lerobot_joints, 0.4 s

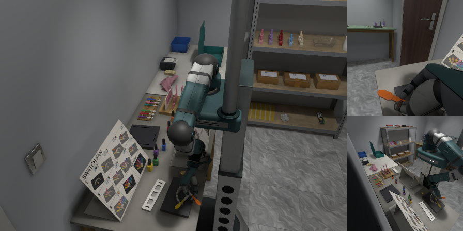R joints -83 104 122 -97 49, 58 264 69, -41 42 -81, 70 71 1, 0, tips 16 36 124, 16 57 125, 7 45 63. Torso joints 935. Base. Camera -74 1110 1193, 20 -77 -60, -97 -23 -3
{"j1.pos": -82.7, "j2.pos": 104.0, "j3.pos": 122.4, "j4.pos": -96.5, "j5.pos": 49.3, "grip.pos": 0, "thumb_x.pos": 15.9, "thumb_y.pos": 36.2, "thumb_z.pos": 124.2, "index_x.pos": 16.0, "index_y.pos": 56.6, "index_z.pos": 125.2, "middle_x.pos": 6.5, "middle_y.pos": 45.2, "middle_z.pos": 62.8, "t1.pos": 934.5, "forward.pos": 0.0, "left.pos": 0.0, "turn_left.pos": 0.0}

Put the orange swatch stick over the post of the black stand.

{"j1.pos": -83.7, "j2.pos": 102.6, "j3.pos": 122.9, "j4.pos": -93.2, "j5.pos": 42.3, "grip.pos": 0, "thumb_x.pos": 16.8, "thumb_y.pos": 44.1, "thumb_z.pos": 121.9, "index_x.pos": 17.0, "index_y.pos": 48.3, "index_z.pos": 122.8, "middle_x.pos": 6.5, "middle_y.pos": 44.1, "middle_z.pos": 63.9, "t1.pos": 934.5, "forward.pos": 0.2, "left.pos": 0.0, "turn_left.pos": 0.0}
